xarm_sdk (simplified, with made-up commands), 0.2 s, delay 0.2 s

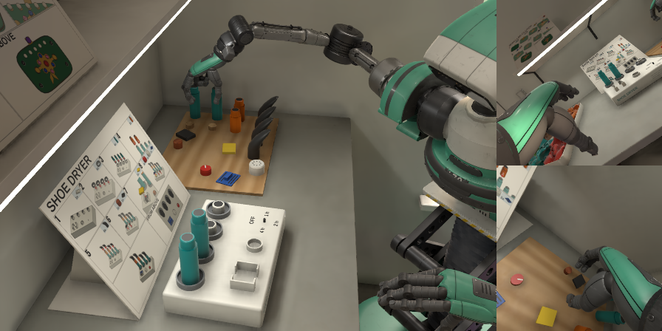R 488 -602 188, 0 1 -100, 80 -60 -1, 53, tips 15 13 124, 23 80 125, 6 80 126, -10 40 66, -22 40 59. L 553 246 192, 41 -46 -79, -53 59 -62, 96, tips 15 12 123, 21 -106 124, 4 -106 125, -13 -107 122, -28 -104 102. Base. Camera 1053 578 806, -43 -72 -54, -86 51 1
right.set_servo_cartesian([488.2, -601.9, 187.7, -179.6, -0.3, 52.9])
right.set_gripper_position(467)
right.move_thumb(14.6, 12.7, 124.3)
right.move_index(23.3, 80.4, 125.1)
right.move_middle(6.2, 80.4, 125.5)
right.move_ring(-10.0, 40.0, 66.0)
right.move_little(-21.5, 39.6, 59.2)
left.set_servo_cartesian([552.7, 245.5, 192.1, -142.0, 0.1, -138.1])
left.set_gripper_position(850)
left.move_thumb(15.1, 12.0, 123.1)
left.move_index(21.1, -105.7, 124.2)
left.move_middle(4.0, -106.2, 125.3)
left.move_ring(-12.5, -106.9, 121.5)
left.move_little(-28.1, -104.4, 102.2)
base.move(0.0, 0.0, 0.0)

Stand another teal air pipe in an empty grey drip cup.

right.set_servo_cartesian([462.2, -687.4, 182.4, -179.7, -0.2, 46.0])
right.move_thumb(14.7, 13.5, 124.3)
right.move_index(23.3, 80.5, 125.1)
right.move_middle(5.7, 79.6, 125.5)
right.move_ring(-10.0, 39.9, 65.6)
right.move_little(-21.1, 39.6, 58.6)
left.set_servo_cartesian([552.6, 245.5, 192.2, -142.0, 0.1, -138.1])
base.move(-0.2, 0.0, 0.0)
